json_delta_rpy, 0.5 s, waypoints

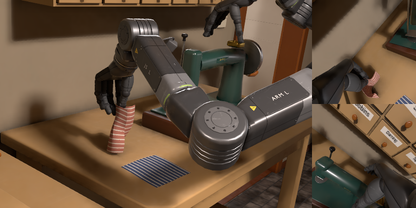R 473 1 272, 0 0 -100, 100 0 0, 96, tips 15 -12 123, 21 106 124, 4 106 125, -13 107 122, -28 104 102. L 513 394 104, -7 0 -100, -95 32 6, 0, tips 15 -43 124, 22 -51 126, 4 -48 126, -12 -47 122, -28 -49 109. Camera -182 1167 445, 58 -76 -29, -78 -62 10

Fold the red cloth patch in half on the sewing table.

{"right": {"position": {"x": 0.1, "y": -0.2, "z": -0.1}, "rotation": {"roll": 0.1, "pitch": 0.0, "yaw": 0.0}}, "left": {"position": {"x": -2.7, "y": -12.0, "z": 18.3}, "rotation": {"roll": -0.1, "pitch": 20.1, "yaw": -0.2}, "thumb": {"thumb_x": 2.2, "thumb_y": -16.9, "thumb_z": -7.5}, "index": {"index_x": -2.0, "index_y": 10.8, "index_z": -4.7}, "middle": {"middle_x": 0.8, "middle_y": 6.2, "middle_z": -3.5}, "ring": {"ring_x": 0.0, "ring_y": -0.8, "ring_z": 0.0}, "little": {"little_x": 0.1, "little_y": -0.3, "little_z": 0.0}}}
